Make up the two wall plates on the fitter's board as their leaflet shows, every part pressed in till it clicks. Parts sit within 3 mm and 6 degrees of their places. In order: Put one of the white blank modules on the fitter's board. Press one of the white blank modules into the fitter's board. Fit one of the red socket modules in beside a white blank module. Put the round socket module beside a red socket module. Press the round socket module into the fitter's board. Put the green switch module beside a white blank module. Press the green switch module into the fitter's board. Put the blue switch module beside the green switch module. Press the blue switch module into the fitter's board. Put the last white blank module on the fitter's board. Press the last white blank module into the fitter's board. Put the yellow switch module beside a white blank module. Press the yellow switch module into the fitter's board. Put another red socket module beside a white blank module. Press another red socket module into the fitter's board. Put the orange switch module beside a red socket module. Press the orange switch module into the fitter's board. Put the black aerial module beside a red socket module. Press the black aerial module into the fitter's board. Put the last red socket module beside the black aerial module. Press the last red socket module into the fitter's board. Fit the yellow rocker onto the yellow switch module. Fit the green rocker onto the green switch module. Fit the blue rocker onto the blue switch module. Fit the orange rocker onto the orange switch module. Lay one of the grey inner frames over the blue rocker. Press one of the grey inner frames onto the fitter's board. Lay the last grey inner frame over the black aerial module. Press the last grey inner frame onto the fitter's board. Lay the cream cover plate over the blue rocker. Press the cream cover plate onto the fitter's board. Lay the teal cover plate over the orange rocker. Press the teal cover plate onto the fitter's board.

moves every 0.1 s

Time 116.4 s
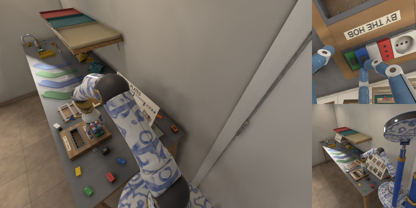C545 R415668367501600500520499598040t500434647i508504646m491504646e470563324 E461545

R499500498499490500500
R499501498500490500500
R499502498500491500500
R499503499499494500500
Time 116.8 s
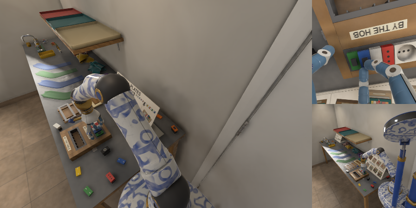C545 R414669367501600500504500600040t500434647i508504646m491504646e470564325 E461545

R499505499499497500500
R499507499
R499507499
R499508499
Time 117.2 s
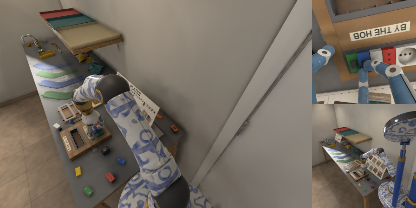C545 R414671367501600499502501600040t500434647i507503645m490504647e469565326 E461545

R499510499500500500500m502499499
R500512499i502501501m502499499
R500512499i503501502e500505506
hold
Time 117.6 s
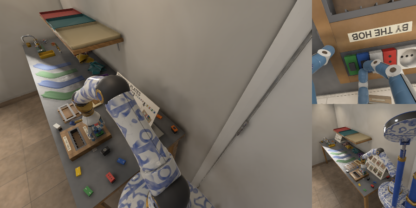C545 R414673367501600500502500600040t500434647i507503644m489504646e469566327 E461545

R499508498i501501502m501499500
hold
hold
R500499498t500502500
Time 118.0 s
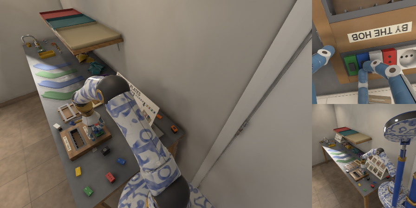C545 R413673367501600500502500600040t500434647i506504645m489505646e469566327 E461545

R500491498
R500485499
R501484500
R500490500
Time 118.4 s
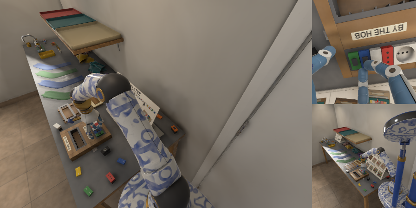C545 R414668366501600499502501600039t500436647i508504646m490504646e471564326 E461545

hold
hold
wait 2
Rt500515500i507504500m493506500
Rt500526500m494506499
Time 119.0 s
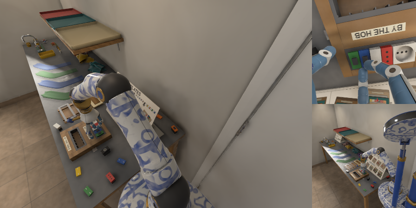C545 R414667366501600499502501600038t500439647i509505646m489504646e471564326 E461545

Rt500525500i507504499m494506499
Rt500520500i508505500m491506500
Ri509505500m490506501
Ri510506501m489506501
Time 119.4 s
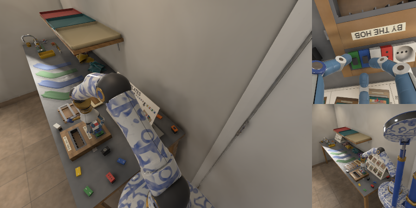C545 R414667366501600499502501600035t500468647i518510646m480512646e471564326 E461545

Ri508505501m488506501
Rm488507501
Rm489506500
Rm493504500
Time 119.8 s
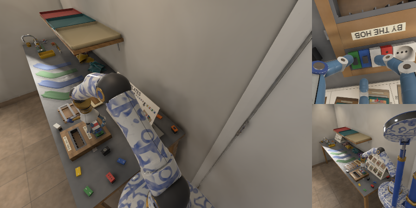C545 R414667366501600499502501600050t500470647i526515647m466519647e471564326 E461545

hold
hold
R496499501501496501500
R491498502501491502500
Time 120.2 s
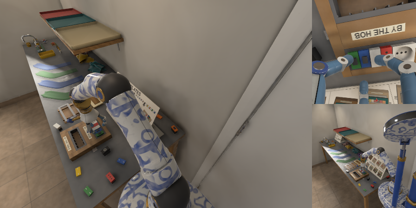C545 R413667366500600500499500600052t500470647i526515647m463521647e471564326 E461545

R486497502502487503500
R483496503503485504500
R482495503504484504500
R481495503504483504500
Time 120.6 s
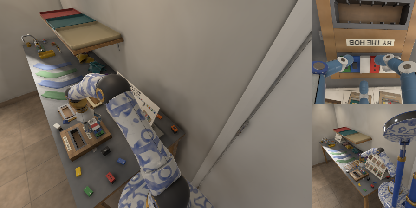C545 R406666368495600503478496597052t500470647i526515647m463521647e470565326 E461545

R481496503504483504500
R481497503504483504500
R481496503505483504500
R481496503505483503500
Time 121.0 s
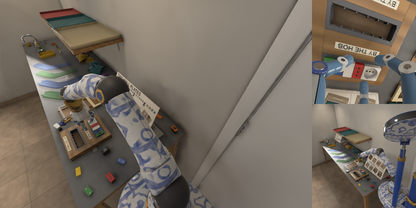C545 R397664369488599507453488588052t500470647i526515647m463521647e468567327 E461545

R481497503506483503500
R481498503506483503500
R480498502506483503500
R481499503506483503500
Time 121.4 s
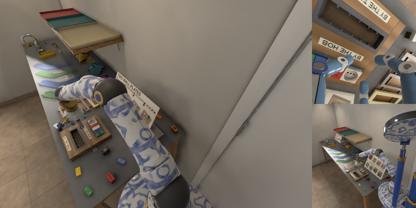C545 R388663370481598511433479571052t500470647i526515647m463521647e466570328 E461545

R481499503506484503500
R481499503507484502500
R481500503508484502500
R481500503508484503500
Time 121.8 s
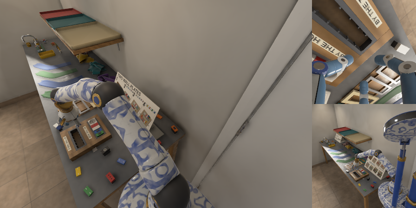C545 R379663372475596516418470550052t500470647i526515647m463521647e464573329 E461545

R481501503507484502500
R481502503508484502500
R481502503508484502500
R481502503509484501500
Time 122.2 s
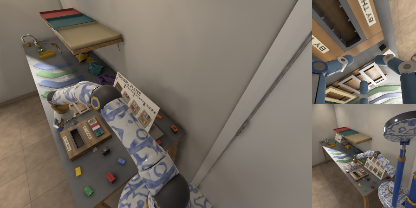C545 R371663373468593519410464524053t500470647i526515647m463521647e461578330 E461545

R481503503509484501500
R481503503509485501500
R481503503509485501500
R480504503510485501500e494514502
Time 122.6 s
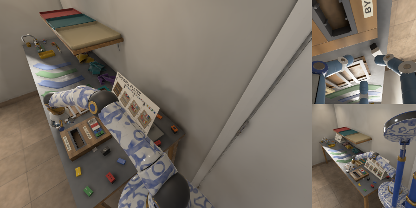C545 R362665375462590523408462497053t500470647i526515647m463521647e457583330 E461545

R481505503510485501500
R482505503510485501500
R481505503511485501500
R481505503511486500500
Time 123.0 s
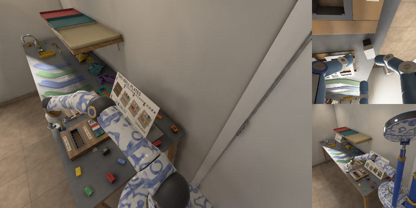C545 R353667376456585527412464470053t500470647i526515647m463521647e453590330 E461545

R481505503510487500500
R483504503510488500500
R487504502508490500500
R491503502506493500500
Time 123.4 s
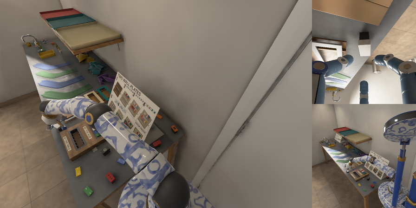C545 R346669377451582530419470449053t500470647i526515647m463521647e449597329 E461545

R495501502
R498500500501499501500
hold
hold
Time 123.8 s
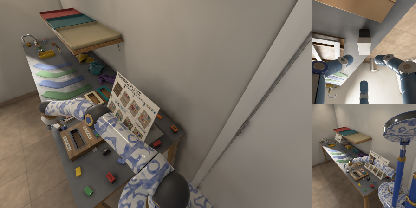C545 R344670378449581530421471446053t500470647i526515647m463521647e449598328 E461545

R500510500
R500519500
R499519500
R500513500
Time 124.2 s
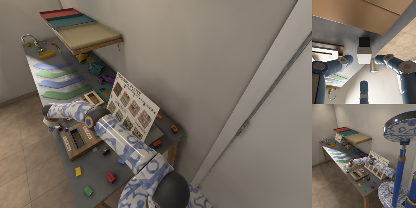C545 R344676378449581530421471446053t500470647i526515647m463521647e448602328 E461545

R500506500
R500502500
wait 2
Rt500503501i498498501
hold
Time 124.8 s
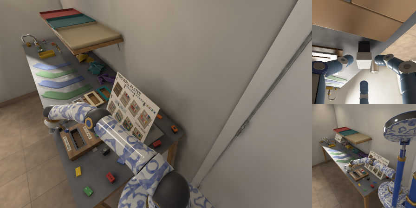C545 R344677378449581530421471446052t500470647i526515647m463521647e448603328 E461545

Rt500504501
Rt500505500i497499501
Rt500506499i497499500
Rt500507499i496498500
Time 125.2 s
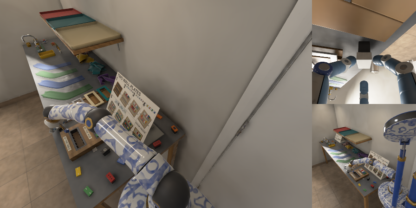C545 R344677378449581530421471446046t500476648i523513648m463521647e448603328 E461545

Rt500506499i496498500
Ri496498499
Rt500503499i496497499
Rt500504499i495496498
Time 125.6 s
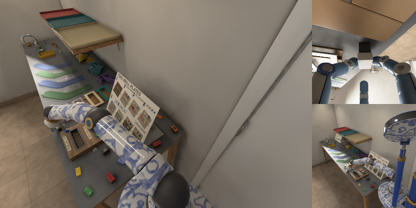C545 R344677378449581530421471446040t500481647i520512648m463521647e448603328 E461545

Rt500505498
Rt500506498i495495498
R500498500t500506498i496494498
R500492500t500506498
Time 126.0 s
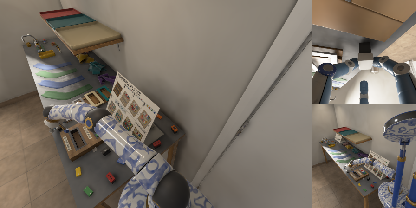C545 R344677378449581530421471446039t500483647i519512648m463521647e448603328 E461545

R500485500i496493498
R501483499
R501484499
R500491500
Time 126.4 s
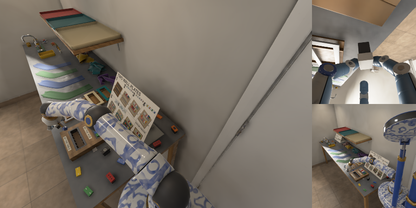C545 R344671378449581530421471446039t500484647i520512648m463521647e449599328 E461545

hold
hold
hold
R504497498498503499500
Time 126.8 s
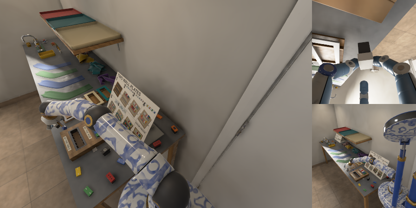C545 R344670378449581530421471446039t500484647i520512648m463521647e449599328 E461545

R507495496496508498500
R510494493495512498500
R512494492494514498500
R514492491493516497500
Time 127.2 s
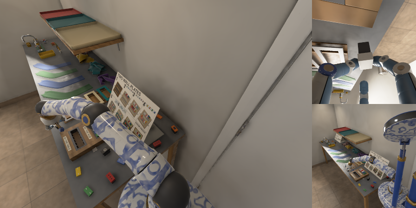C545 R348668375456584532413470461039t500484647i520512648m463521647e449593326 E461545

R514492491493517497500
R514493490495517497500
R515493491495517497500
R514493490495517497500
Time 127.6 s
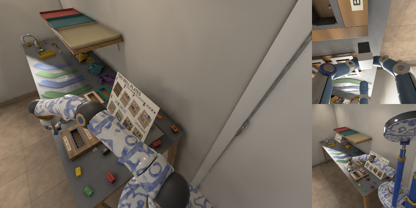C545 R355665371468589534405471488039t500484647i520512648m463521647e448587322 E461545

R514494491496517497500
R514495491497518497500
R514495490497518497500
R514495491498518497500
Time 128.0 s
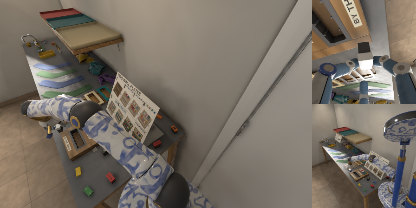C545 R362663367482591536405475515039t500484647i520512648m463521647e447583318 E461545

R514496491498518497500e498498493
R514497491499518498500
R514498491500517498500
R514498490500517498500
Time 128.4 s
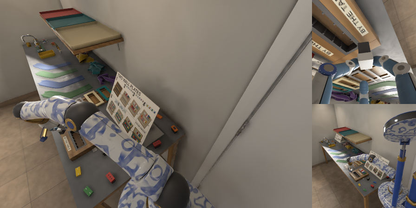C545 R368661364494592539412477541039t500484647i520512648m463521647e446581314 E461545

R514499491500518498500
R514500491501518498500
R514500491502518498500
R514500490503518498500
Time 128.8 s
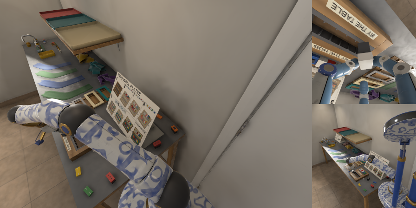C545 R375661360507591540426478563039t500484647i520512648m463521647e445580310 E461545

R514501491503518498500
R514502491503518498500
R514502491504517498500
R515503491505517498500
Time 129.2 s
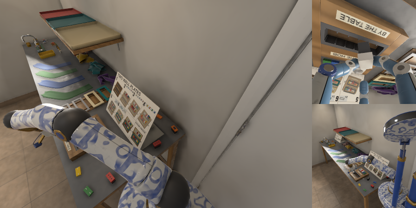C545 R382662356520589541444476579039t500484647i521512648m463521647e443580306 E461545

R515504490505517498500
R514506491506517499500
R514507491506517499500
R513507491506516499500
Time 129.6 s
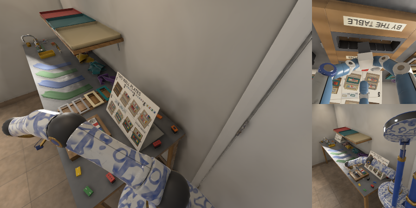C545 R388664352532585542466469589039t500484647i521512648m463521647e441581303 E461545

R513507492506515498500
R510506494505511498500
R507504496504508499500
R504502498
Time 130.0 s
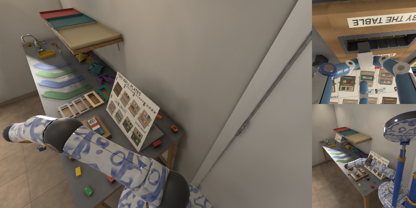C545 R393666349542581542482462591039t500484647i521512648m463521647e439583300 E461545

hold
R500500500500500500500
hold
R500500500
R501503501500500501500
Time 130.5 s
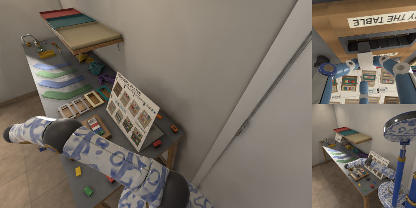C545 R393667349542581542483462591039t500484647i521512648m463521647e438583300 E461545

R501506502501500502500
R501508501
R500510500
R500511500
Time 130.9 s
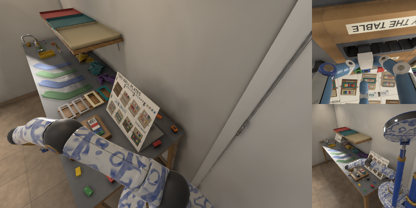C545 R394671349541581543483461590039t500484646i520512648m463521647e438584300 E461545

R500511500
R500508500
hold
Rt500497501
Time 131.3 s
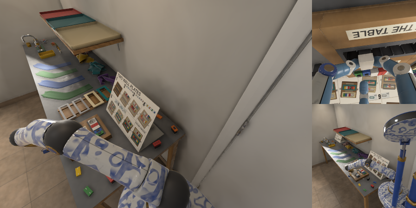C545 R394673349541581543483460590038t500485646i520513648m463521647e437585300 E461545

Rt500496501
Rt500497499i503502500
Rt500497499
Rt500497499
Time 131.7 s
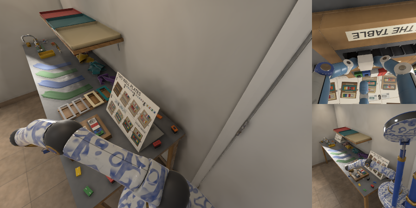C545 R394673349541581543483461590043t500480646i522514648m463521647e437586300 E461545

Rt500497499i504502501
Rt500496500i503501500
Rt500494501i503501499
Rt500493501i503501499
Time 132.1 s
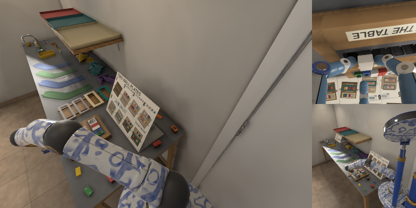C545 R394673349541581543483461590049t500474646i525515648m463521647e437586300 E461545

Rt500494501
Ri501500499
hold
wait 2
R499492500500501501500e503496503
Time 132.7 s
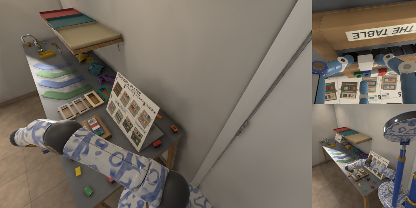C545 R394673349541581543483461590053t500470647i526515647m463521647e438586300 E461545

R499485500499502502500e505492504
R500487500498507505500e506492506
R500494500497512508500
R499496502497514509500
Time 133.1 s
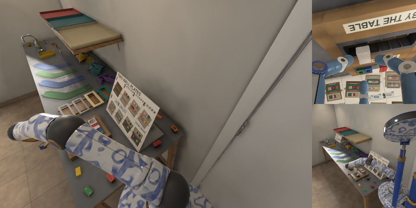C545 R393669349539585537495462592053t500470647i526515647m463521647e440582303 E461545

R499496501497514509500
R500497500496514510500
R500497501496514510500
R499496501496515509500
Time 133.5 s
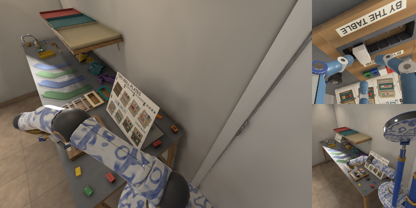C545 R393668349532591524521468592053t500470647i526515647m463521647e443580307 E461545

R499497500497515509500
R500497501497514510500
R501497501496514510500
R500497501496514510500
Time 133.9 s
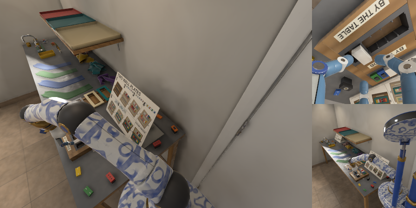C545 R392667349523596514545477586053t500470647i526515647m463521647e447576310 E461545

R499497500496515510500
R500496500496515510500
R500496501497514510500
R500497501497513509500
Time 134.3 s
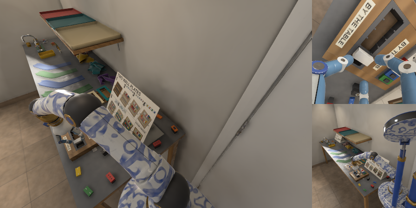C545 R392665349511599505566489575053t500470647i526515647m463521647e452570312 E461545

R499497500497512508500
R500498500497510507500
R500498500498507505500
hold
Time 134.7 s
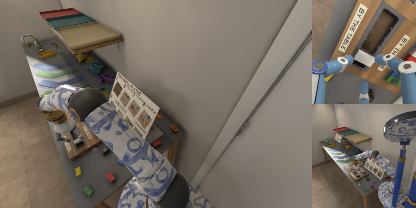C545 R391664349501600500577499564053t500470647i526515647m463521647e456567314 E461545

R500500500500501501500
hold
hold
Rt500487500i492495500m509495500
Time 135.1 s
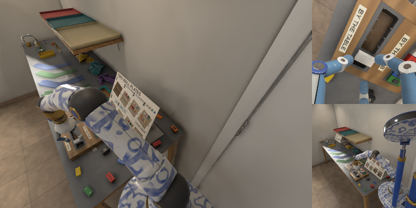C545 R391664349500600500578500563053t500470647i526515647m463521647e456567314 E461545

Rt500475502i493496502m507496503
Rt500475501i493496502m507496503
Rt500479499i492496501m507496502
Ri490494499m509495501
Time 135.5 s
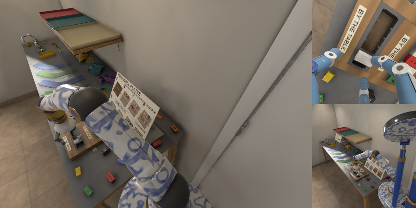C545 R391664349500600500578500563059t500443648i519511649m471517650e456567314 E461545

Ri490494498m510494500
Ri493496498m511494499
Rt500499500m512493498
Rm512493497
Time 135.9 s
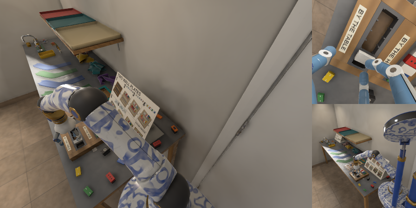C545 R391664349500600500578500563046t500437647i509505647m483510649e456567314 E461545

hold
hold
hold
R500505500
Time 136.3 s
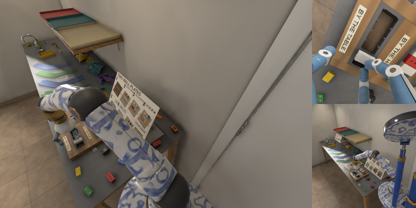C545 R391664349500600500578500563040t500437647i509505647m491505647e456567314 E461545

R500511500
R500513500
R500512500
R500509500
